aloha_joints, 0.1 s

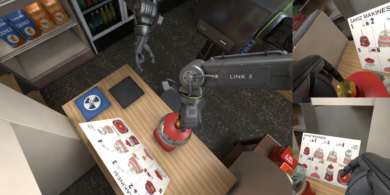R joints 70 59 -65 133 59 -57 90, 457 -74 1194, -1 65 -76, 100 3 0, 33, tips 13 8 105, 13 71 106, 5 37 63, -9 34 56, -18 33 50. L joints 131 27 -135 112 87 -78 127, 512 188 1166, -1 -1 -100, -59 -81 2, 17, tips 12 -19 104, 13 -60 105, 5 -37 52, -8 -35 48, -18 -35 43. Torso joints 852. Base. Camera 682 199 1667, -25 -31 -92, -77 64 -1
[2.294, 0.474, -2.364, 1.948, 1.514, -1.361, 2.224, 0.21, 0.012, -0.019, 0.104, 0.013, -0.060, 0.105, 0.005, -0.037, 0.052, -0.008, -0.035, 0.048, -0.018, -0.035, 0.043, 1.214, 1.035, -1.134, 2.329, 1.036, -0.994, 1.564, 0.41, 0.013, 0.008, 0.105, 0.013, 0.071, 0.106, 0.005, 0.037, 0.063, -0.009, 0.034, 0.056, -0.018, 0.033, 0.050, 0.852, 0.000, 0.000, 0.000]

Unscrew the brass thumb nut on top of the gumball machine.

[2.317, 0.379, -2.417, 1.877, 1.649, -1.388, 2.340, 0.03, 0.015, -0.037, 0.100, 0.016, -0.040, 0.099, 0.005, -0.037, 0.052, -0.009, -0.036, 0.047, -0.018, -0.035, 0.043, 1.215, 1.034, -1.133, 2.330, 1.037, -0.996, 1.565, 0.42, 0.013, 0.007, 0.105, 0.013, 0.071, 0.106, 0.005, 0.037, 0.063, -0.009, 0.034, 0.056, -0.018, 0.033, 0.049, 0.852, 0.000, 0.000, 0.000]
